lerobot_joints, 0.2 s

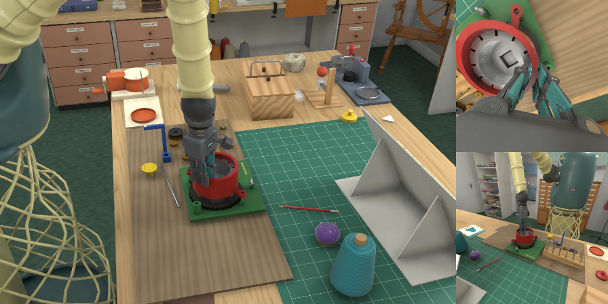R joints 135 25 -3 129 -84 -14 -62, 533 -343 131, 3 2 -100, -82 -57 -4, 14. Torso joints 847. Base. Camera 218 -1276 919, 31 75 -58, 92 -38 0
{"j1.pos": 135.4, "j2.pos": 25.1, "j3.pos": -3.2, "j4.pos": 129.2, "j5.pos": -83.7, "j6.pos": -13.5, "j7.pos": -61.8, "grip.pos": 12, "t1.pos": 847.1, "forward.pos": 0.0, "left.pos": 0.0, "turn_left.pos": 0.0}

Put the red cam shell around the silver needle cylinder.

{"j1.pos": 135.8, "j2.pos": 26.0, "j3.pos": -3.3, "j4.pos": 129.3, "j5.pos": -83.5, "j6.pos": -13.4, "j7.pos": -62.7, "grip.pos": 11, "t1.pos": 847.2, "forward.pos": 0.0, "left.pos": 0.0, "turn_left.pos": 0.0}
